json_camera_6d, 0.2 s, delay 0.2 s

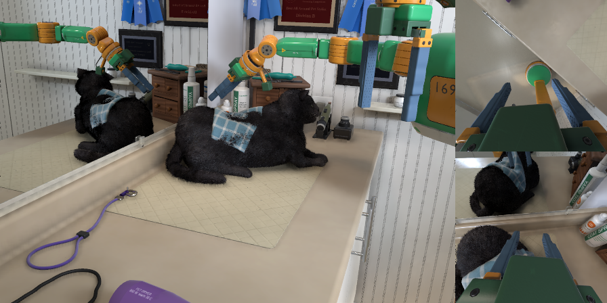R -30 -171 1358, -63 52 58, 55 -22 80, 44. L 227 -66 637, -3 95 31, -39 -30 87, 80. Camera 1357, 3 -95 -31
{"right": {"position": [-0.030, -0.171, 1.358], "rotation": [-0.549, -0.823, 0.149, 0.551, -0.222, 0.804], "gripper": 0.044}, "left": {"position": [0.227, -0.066, 0.637], "rotation": [-0.922, 0.097, -0.374, -0.386, -0.295, 0.874], "gripper": 0.080}}

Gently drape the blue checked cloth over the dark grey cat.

{"right": {"position": [-0.005, -0.210, 1.327], "rotation": [-0.553, -0.821, 0.144, 0.544, -0.224, 0.809], "gripper": 0.044}, "left": {"position": [0.227, -0.066, 0.637], "rotation": [-0.922, 0.096, -0.375, -0.386, -0.296, 0.874], "gripper": 0.080}}
